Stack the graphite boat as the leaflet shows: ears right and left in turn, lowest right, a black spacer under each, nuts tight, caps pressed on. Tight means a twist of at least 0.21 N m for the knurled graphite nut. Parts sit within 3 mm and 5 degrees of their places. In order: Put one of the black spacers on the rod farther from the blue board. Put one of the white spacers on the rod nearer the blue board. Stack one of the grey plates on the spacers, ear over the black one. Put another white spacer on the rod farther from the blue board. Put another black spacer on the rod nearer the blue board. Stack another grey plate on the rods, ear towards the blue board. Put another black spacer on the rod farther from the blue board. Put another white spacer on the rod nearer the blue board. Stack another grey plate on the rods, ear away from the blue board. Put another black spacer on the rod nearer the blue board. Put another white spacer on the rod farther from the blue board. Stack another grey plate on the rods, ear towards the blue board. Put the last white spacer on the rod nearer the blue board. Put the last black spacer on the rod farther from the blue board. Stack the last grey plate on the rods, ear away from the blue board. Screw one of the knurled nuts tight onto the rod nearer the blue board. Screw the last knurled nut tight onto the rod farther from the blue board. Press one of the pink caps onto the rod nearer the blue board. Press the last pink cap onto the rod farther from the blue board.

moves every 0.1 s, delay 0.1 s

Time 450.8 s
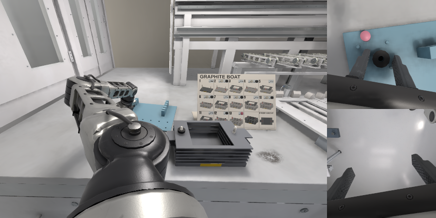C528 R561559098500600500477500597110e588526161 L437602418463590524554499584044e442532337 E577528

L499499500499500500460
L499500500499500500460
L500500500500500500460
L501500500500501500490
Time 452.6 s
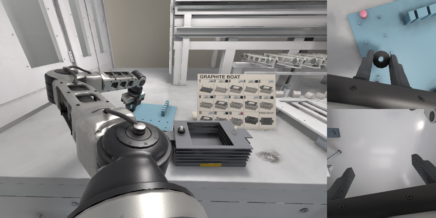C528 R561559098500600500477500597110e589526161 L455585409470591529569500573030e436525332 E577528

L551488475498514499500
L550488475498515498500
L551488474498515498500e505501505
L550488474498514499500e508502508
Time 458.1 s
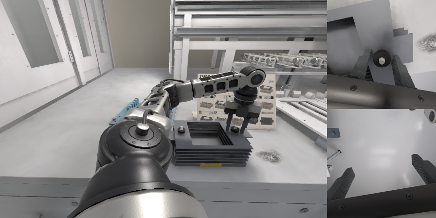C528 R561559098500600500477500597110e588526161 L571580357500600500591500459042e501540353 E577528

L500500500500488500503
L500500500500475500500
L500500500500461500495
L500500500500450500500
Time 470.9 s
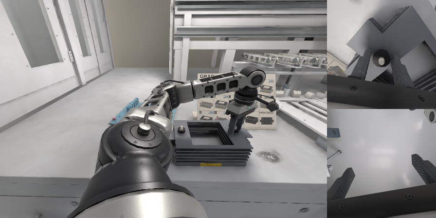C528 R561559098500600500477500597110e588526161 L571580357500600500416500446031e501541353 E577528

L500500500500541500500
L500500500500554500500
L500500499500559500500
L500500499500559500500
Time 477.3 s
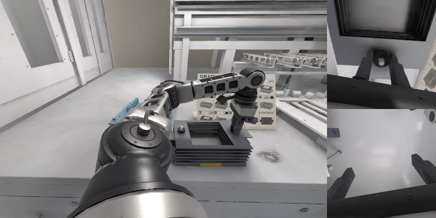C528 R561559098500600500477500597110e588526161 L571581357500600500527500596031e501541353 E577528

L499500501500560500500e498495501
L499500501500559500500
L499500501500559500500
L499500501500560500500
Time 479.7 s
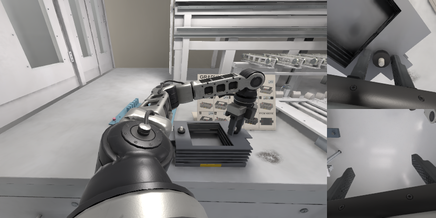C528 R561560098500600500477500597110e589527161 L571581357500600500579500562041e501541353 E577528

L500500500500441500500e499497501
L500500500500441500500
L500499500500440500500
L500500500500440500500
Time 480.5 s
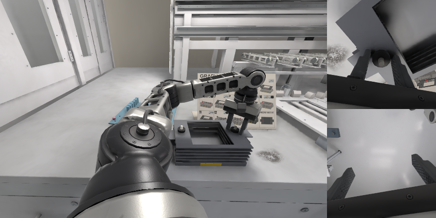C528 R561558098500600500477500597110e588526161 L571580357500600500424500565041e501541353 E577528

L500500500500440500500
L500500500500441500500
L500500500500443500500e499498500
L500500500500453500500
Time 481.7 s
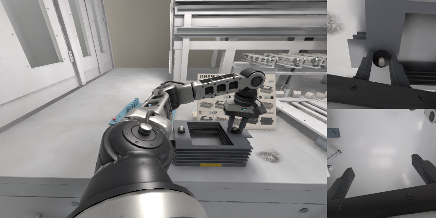C528 R561559098500600500477500597110e588526161 L571581357500600500405500530030e501542353 E577528

L499500500500559500500e497495501
L499500500500559500500
L499500500500560500500
L499500500500560500500
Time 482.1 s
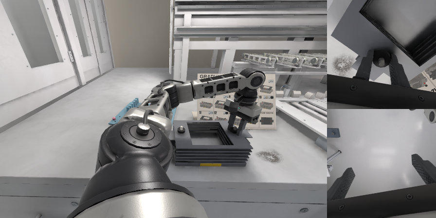C528 R561559098500600500477500597110e588526161 L571581357500600500463500593030e501541353 E577528

L499500500500560500500
L499500500500559500500
L499500500500559500500
L499500501500560500500
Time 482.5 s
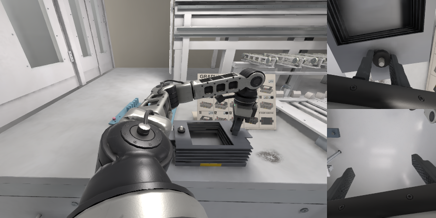C528 R561559098500600500477500597110e588526161 L571581357500600500548500587030e501541353 E577528

L499500501500560500500
L499500501500559500500e500495501
L499500501500559501500
L499500501500560501500
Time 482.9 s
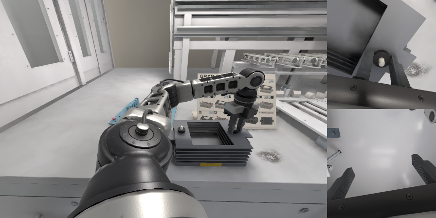C528 R561559098500600500477500597110e588526161 L571581357501600500598500517030e501540354 E577528

L499500501500560500500
L500500501500559500500
L500500501500557500500
L500500501500547500500
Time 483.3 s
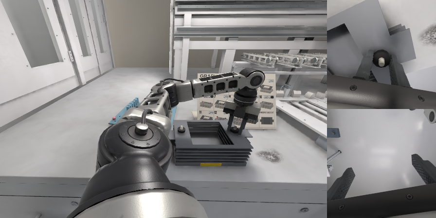C528 R561559098500600500477500597110e588526161 L571581357500600499576499435030e501540354 E577528

L500500501500534500500
L500500501500519500500
hold
hold
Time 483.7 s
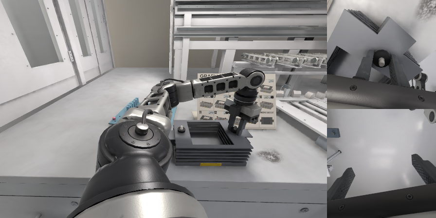C528 R561559098500600500477500597110e588526161 L571581357500600499542500409030e501540354 E577528

hold
L500500501501488500514
L500500501501474500510
L500500501500459500500
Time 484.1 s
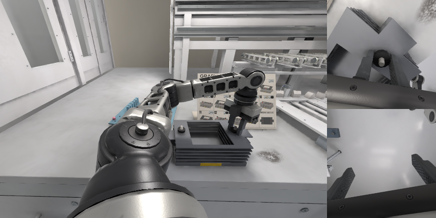C528 R561559098500600500477500597110e588526161 L571581357500600500552500415043e501540354 E577528

L500500500500449500500e500498500
L500500499500444500500
L500500499500443500500
L500500500500443500500
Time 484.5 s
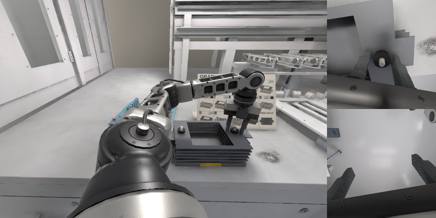C528 R561559098500600500477500597110e589526161 L571581357500600500596500474040e501540354 E577528

L500500500500443500500
L500500500500443500500
L500500500500444500500
L500500500500443500500e501499500
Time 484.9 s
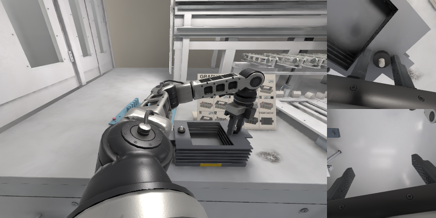C528 R561559098500600500477500597110e589526161 L571581357500600500583500555040e501541353 E577528

L500500500500443500500
L500500500500443500500
L500500500500443500500
L501500500500443500500
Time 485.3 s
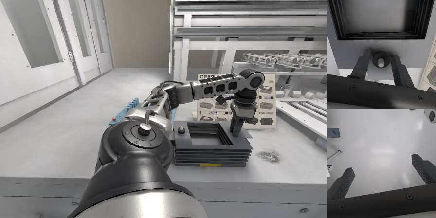C528 R561559098500600500477500597110e589526161 L571582357500600500514500599040e501542353 E577528

L500500500500445500500e500499500
L500500500500455500500
L500499500500469500460
L500500500500494500500
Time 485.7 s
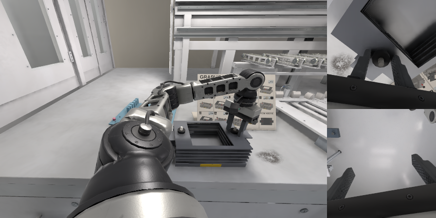C528 R561560098500600500477500597110e589527161 L571582357500600500444500583040e501542353 E577528

L500500500500518500500
L500500500500537500500
L500500500500549500500
L500500500500554500500
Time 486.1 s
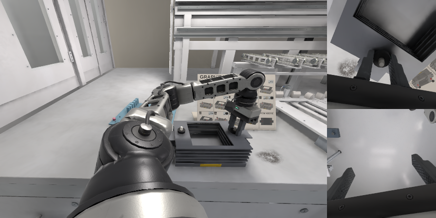C528 R561560098500600500477500597110e589527161 L571582357500600500474500597029e501542353 E577528

L500500500500553500500
L500500500500543500500e498495501
L500500500500531500500
L500500500499517500500
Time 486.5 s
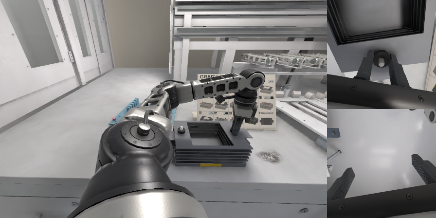C528 R561559098500600500477500597110e589526161 L571581357500600500542500591029e501541353 E577528

hold
L500500500500501500500
hold
hold
L500500500500512500500
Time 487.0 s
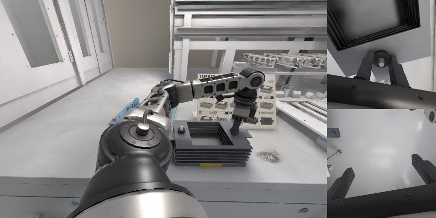C528 R561559098500600500477500597110e588526161 L571581357500600500551500586029e501541353 E577528

L500500500500523500500
L500500500500527500500
L500500500500527500500
L500500500500527500500
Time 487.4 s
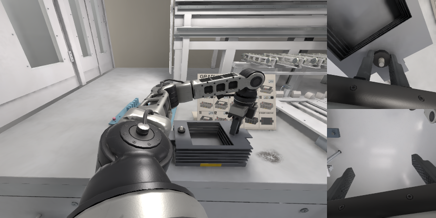C528 R561559098500600500477500597110e588526161 L571581357500600500578500563029e501541353 E577528

L500500500500527500500
L500500500500527500500
L500500500500528500500
L500500500500528500500
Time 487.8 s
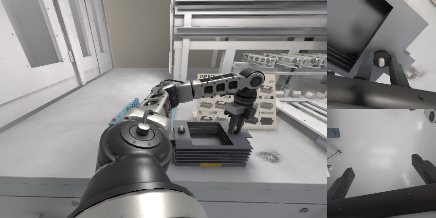C528 R561559098500600500477500597110e588526161 L571581357500600500594500533029e501541353 E577528

L500500500500527500500
L500500500500521500500
L500500500500515500500
L500500500500512500500
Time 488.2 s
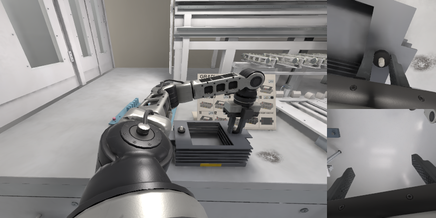C528 R561559098500600500477500597110e588526161 L571581357500600500600500503029e501541353 E577528

L500500500500497500500
hold
hold
hold
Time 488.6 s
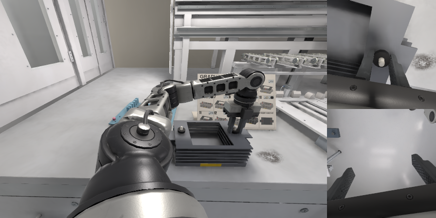C528 R561559098500600500477500597110e589526161 L571581357500600500600500501029e501541353 E577528

hold
L500500500500500500500
L500500500500504500500
L500500500500509500500
L500500500500513500500
L500500500500513500500
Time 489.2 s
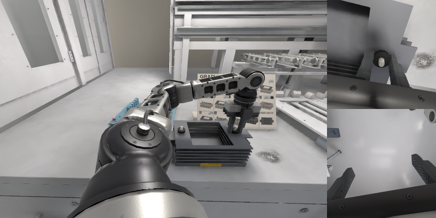C528 R561559098500600500477500597110e588526161 L571581357500600500600500494029e501541353 E577528

L500500500500511500500
hold
L500500500500505500515
hold
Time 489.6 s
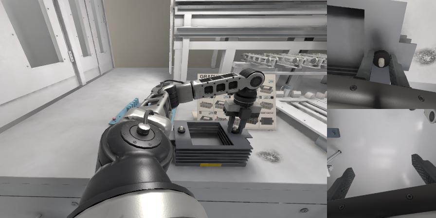C528 R561559098500600500477500597110e588526161 L571581357500600500599500487030e501541353 E577528

hold
hold
hold
hold
L500489500
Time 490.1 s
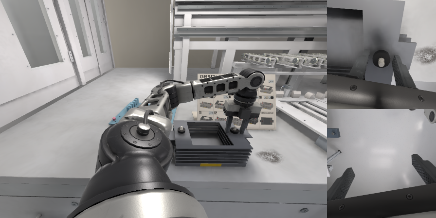C528 R561559098500600500477500597110e588526161 L571581357500600500599500483044e501541353 E577528

L498479500500498500500
L493477502500490499500
L487480506501481498487
L479488510501470498500
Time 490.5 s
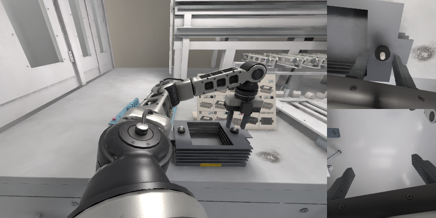C528 R561559098500600500477500597110e588526161 L570574358501600500599499489044e500539354 E577528

L473496512500461497500
L470500513500456496500
L469500514501455497500
L469500514501455497500
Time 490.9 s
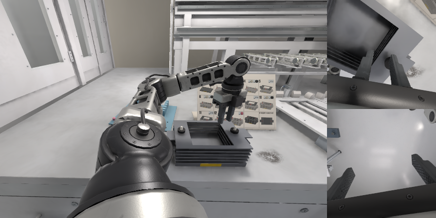C528 R561559098500600500477500597110e589526161 L559571362505600503591494542031e488537355 E577528

L469499514501455497500
L469499514501455496500
L469500514500456496500
L468500514500456496500e471491492
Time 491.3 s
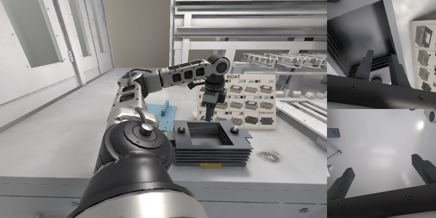C528 R561559098500600500477500597110e589526161 L544571369507599509536489593031e469530352 E577528

L468500513500455496500
L469499513499455494500
L469500513499456492500
L469500514499456491500
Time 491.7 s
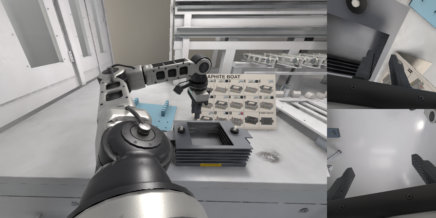C528 R561559098500600500477500597110e588526161 L531571375507599513470490595031e456526346 E577528

L469499514498456491500
L469499514498456491500e476494484
L469500514499456491500e478496484
L469500513499456491500e478497483
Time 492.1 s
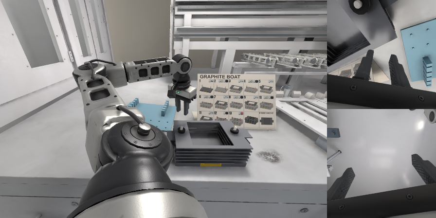C528 R561559098500600500477500597110e588526161 L519571380511598516422498563031e448523341 E577528

L469499513498456491500e481497484
L468500514498457491500e482498484
L466501515498457491500
L462503516498456490500
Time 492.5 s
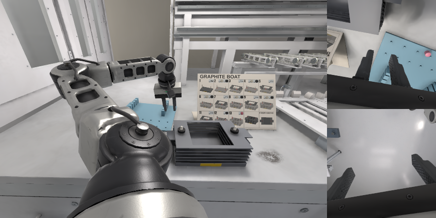C528 R561559098500600500477500597110e588526161 L505571386512597522401511502031e439522334 E577528

L459506516498457488500
L457507516498457487500
L455508517497457487500e485507483
L454509517497458487500
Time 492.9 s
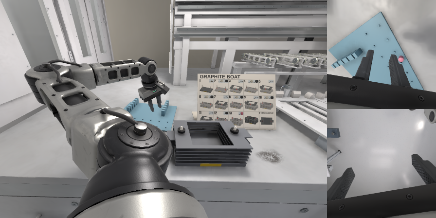C528 R561559098500600500477500597110e589526161 L488573393513596526423526442031e432522326 E577528

L455509518497458486500
L454508517497458486500
L454509517497458486500
L454509517497458485500
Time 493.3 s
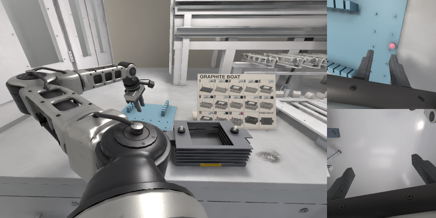C528 R561559098500600500477500597110e589526161 L468577400515594530479533408031e427525320 E577528

L455509517496458484500
L455508517496459483500
L455508517496459483500
L455509517496460484500
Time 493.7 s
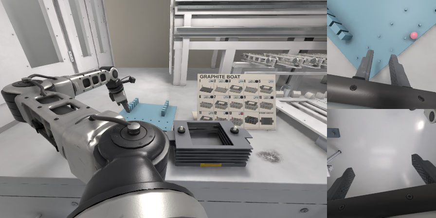C528 R561559098500600500477500597110e588526161 L448581408517592535545524414031e425529318 E577528

L457510517496462485500
L465514514497468487500
L475519510498476491500
L486522505499487495500
